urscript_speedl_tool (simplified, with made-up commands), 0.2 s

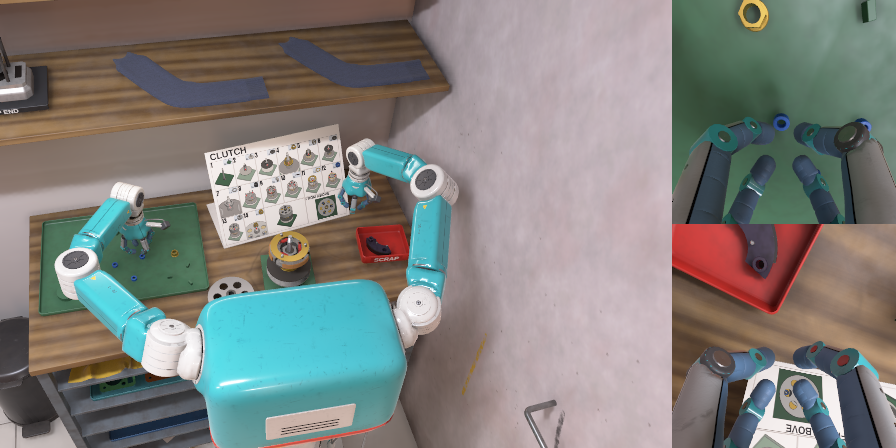R 175 1428 1313, -1 100 0, -99 -1 14, 24, tips 0 -19 123, 19 0 123, 0 19 123, -19 0 123. L -443 1498 1167, 0 100 0, 69 -1 -73, 25, tips 0 19 123, 19 0 123, 0 -19 123, -19 0 123. Base. Camera 1555, 6 75 65, 100 -9 0

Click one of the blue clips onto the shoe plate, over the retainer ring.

right: speedl(in_tool([0.000, 0.000, 0.000, 0.00, 0.00, 0.00]), a=5)
right: rq_move(205)
right: set_thumb([0.000, 0.000, 0.000])
right: set_index([0.000, 0.000, 0.000])
right: set_middle([0.000, 0.000, 0.000])
right: set_ring([0.000, 0.000, 0.000])
left: speedl(in_tool([0.002, -0.007, 0.082, 0.00, 0.00, 0.00]), a=5)
left: rq_move(205)
left: set_thumb([0.000, 0.000, 0.000])
left: set_index([0.000, 0.000, 0.000])
left: set_middle([0.000, 0.000, 0.000])
left: set_ring([0.000, 0.000, 0.000])
set_base([0.000, 0.000, 0.00])
